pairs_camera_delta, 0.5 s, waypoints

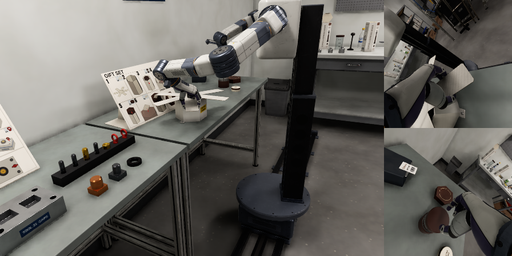R 230 -451 1955, 4 92 39, 48 -36 80, 27, tips 15 18 125, 15 76 125, 6 44 74, -10 40 66, -21 39 59. L -5 -101 1302, 11 82 56, -99 12 1, 32, tips 17 -25 123, 23 -76 124, 6 -69 124, -10 -43 56, -22 -42 51. Base. Camera 1327, -5 -92 -39

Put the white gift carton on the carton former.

R: position x=+0 y=+0 z=+0 rotation rx=+0.0 ry=-0.6 rz=+0.4 grip=+1 thumb thumb_x=+0 thumb_y=+0 thumb_z=+0 index index_x=+1 index_y=+1 index_z=+0 middle middle_x=+0 middle_y=+0 middle_z=+0 ring ring_x=+0 ring_y=+0 ring_z=-1 little little_x=+0 little_y=+0 little_z=-1 | L: position x=+0 y=+5 z=+1 rotation rx=-3.7 ry=+0.0 rz=+0.4 grip=-14 thumb thumb_x=+1 thumb_y=-19 thumb_z=-5 index index_x=-1 index_y=+14 index_z=-1 middle middle_x=+0 middle_y=+6 middle_z=-2 ring ring_x=+0 ring_y=+0 ring_z=+0 little little_x=+1 little_y=+0 little_z=+1 | base forward=+0 left=+0 turn_left=+0.0
